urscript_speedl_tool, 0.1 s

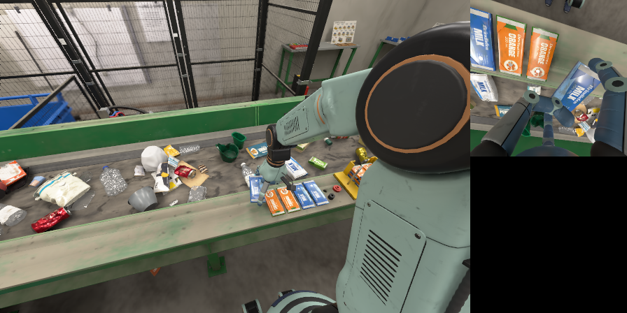R 129 550 374, -1 100 -1, -100 -1 3, 103, tips 0 26 95, 66 38 146, -67 37 146. Base. Camera 639, 0 71 70, 100 0 0

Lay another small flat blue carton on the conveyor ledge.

speedl(in_tool([0.053, -0.040, 0.171, -0.03, -0.07, -0.85]), a=5)
rq_move(77)
set_thumb([0.000, 0.000, 0.000])
set_index([0.000, 0.000, 0.000])
set_middle([0.000, 0.000, 0.000])
set_base([0.000, 0.000, 0.00])
